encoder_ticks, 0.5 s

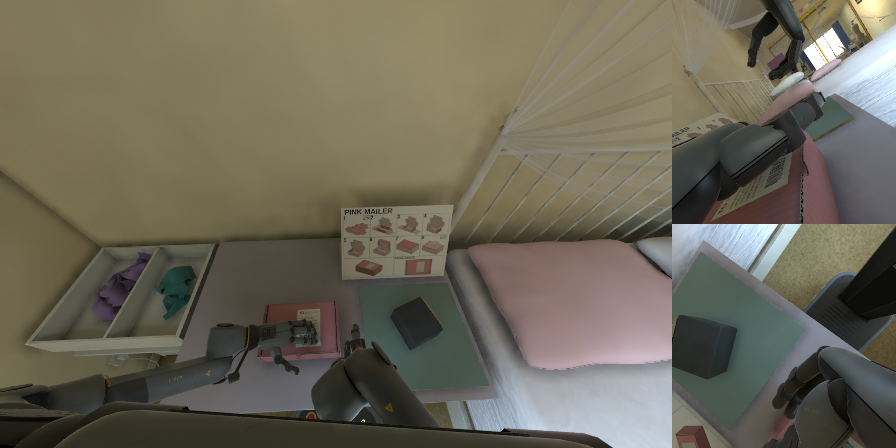R joints -23 18 -52 131 148 90 37, 294 -45 968, 90 -5 -44, -44 -20 -87, 31, tips 15 13 124, 25 61 125, 6 60 124, -14 62 121. L joints 4 57 -70 87 -9 32 32, 311 133 824, 8 -45 -89, -27 85 -46, 20, tips 101 -69 63, 29 -104 124, 6 -107 125, -18 -104 121. Torso joints 844. Base. Head 3 48. Camera 129 4 1597, 67 4 -74, 5 -100 0
1783,2251,1462,3543,3734,3069,2468,31,15,13,124,25,61,125,6,60,124,-14,62,121,2092,2695,1249,3039,1941,2414,2409,20,101,-69,63,29,-104,124,6,-107,125,-18,-104,121,844,0,0,2048,2082,2595

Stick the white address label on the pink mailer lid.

1783,2250,1462,3543,3734,3069,2468,31,15,12,124,25,61,125,6,60,124,-14,63,121,2089,2691,1252,3037,1940,2417,2400,20,102,-69,64,29,-104,125,6,-107,124,-18,-104,121,844,0,0,2048,2084,2595
